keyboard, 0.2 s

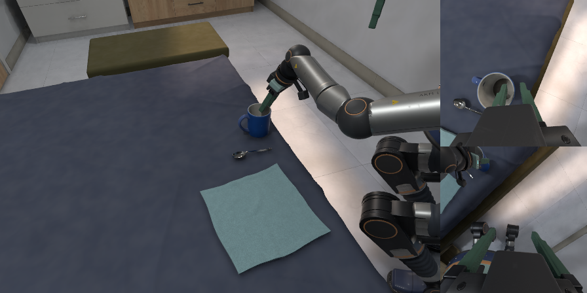R 430 309 854, -1 100 1, 48 0 88, 80. L 132 581 825, -30 91 28, 69 1 72, 28. Camera 657, -3 68 73, 100 4 0

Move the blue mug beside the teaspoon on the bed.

L> a2 f8 w3
